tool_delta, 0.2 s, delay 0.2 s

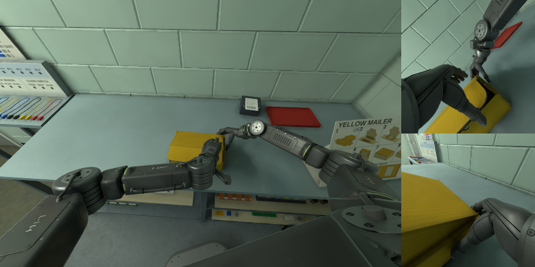R 106 599 464, -53 81 -25, -42 0 91, 81, tips 12 -10 103, 17 89 104, 3 89 105, -11 90 102, -23 88 85. L 60 511 330, 11 93 34, -30 36 -88, 81, tips 13 13 103, 18 -89 104, 3 -90 105, -11 -90 103, -24 -88 86. Base. Head -15 49. Camera 1463, 0 76 65, 100 0 0

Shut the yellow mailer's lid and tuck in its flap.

R501499500500500500500t501500499i500500500m500501500l500501500 L494481517523500500497t499496501i500500500m500501500r500500500l500500500 B500500500 E501500
